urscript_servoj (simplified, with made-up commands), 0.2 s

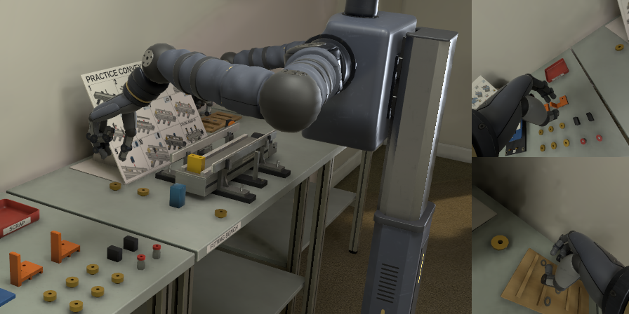R joints 66 49 -79 48 83 -38 0, 686 -477 30, 0 0 -100, 100 -3 0, 12, tips 17 27 106, 18 65 108, 6 44 74, -10 40 66, -21 39 60. L joints 78 107 -77 131 73 -57 36, 393 431 222, 0 0 -100, -100 -9 0, 21, tips 15 -28 125, 24 -65 125, 6 -64 125, -10 -40 66, -21 -39 60. Torso joints 751. Base. Camera -343 1501 684, 38 -86 -33, -90 -43 7
right: servoj([1.1564, 0.8514, -1.3767, 0.8317, 1.4496, -0.6561, 0.0036])
right: rq_move(223)
right: set_thumb([0.017, 0.027, 0.106])
right: set_index([0.018, 0.065, 0.108])
right: set_middle([0.006, 0.044, 0.074])
right: set_ring([-0.010, 0.040, 0.066])
right: set_little([-0.021, 0.039, 0.060])
left: servoj([1.3548, 1.8629, -1.3362, 2.2824, 1.2739, -1.0017, 0.6311])
left: rq_move(199)
left: set_thumb([0.015, -0.028, 0.125])
left: set_index([0.024, -0.065, 0.125])
left: set_middle([0.006, -0.064, 0.125])
left: set_ring([-0.010, -0.040, 0.066])
left: set_little([-0.021, -0.039, 0.060])
set_torso([0.751])
set_base([0.000, 0.000, 0.0000])

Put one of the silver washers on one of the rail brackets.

right: servoj([1.1396, 0.8349, -1.3684, 0.8011, 1.4617, -0.6417, -0.0210])
right: rq_move(226)
right: set_thumb([0.017, 0.029, 0.106])
right: set_index([0.018, 0.064, 0.107])
right: set_ring([-0.011, 0.040, 0.066])
left: servoj([1.3547, 1.8616, -1.3361, 2.2816, 1.2735, -1.0022, 0.6314])
left: set_index([0.023, -0.064, 0.125])
left: set_ring([-0.010, -0.041, 0.066])
set_base([0.000, 0.000, -0.0001])
